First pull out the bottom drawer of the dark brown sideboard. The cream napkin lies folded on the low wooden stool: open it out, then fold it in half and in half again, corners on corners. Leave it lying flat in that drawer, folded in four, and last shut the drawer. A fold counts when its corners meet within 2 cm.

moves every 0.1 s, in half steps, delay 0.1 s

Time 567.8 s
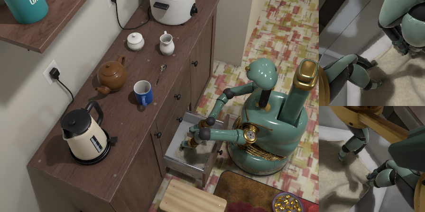C557 R505981503499600499402500521000t511533606i519540605m503543606e561926544 L493986481515599499595485474030t513482604i518440605m503440605e518890455

L493498488501494502500
L492498486501494502500
L490498485500494503500
L490498485500494503500
L493498488
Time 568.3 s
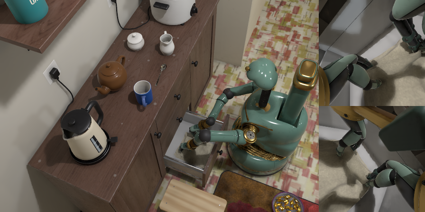C557 R505981503499600499402500521000t511533606i519540605m503543606e561926544 L491986478514599500597486479030t513482604i518440605m503440605e518890453

L495498491500496500500
hold
hold
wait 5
Lt500495500i500504500m500505500
hold
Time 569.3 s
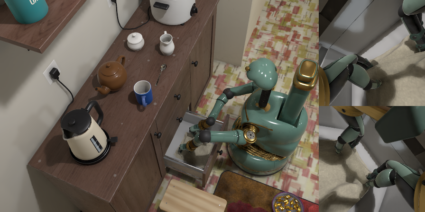C557 R505981503499600499402500521000t511533606i519540605m503543606e561926544 L490986476514599501597486481030t513482604i518440605m503440605e518889452

Li500504500m500506500
Lt500496500i500504500m500506499
Li500504500m500506499
Lt500497500i500504500m500505500
Lt499497500i500504500m500504500
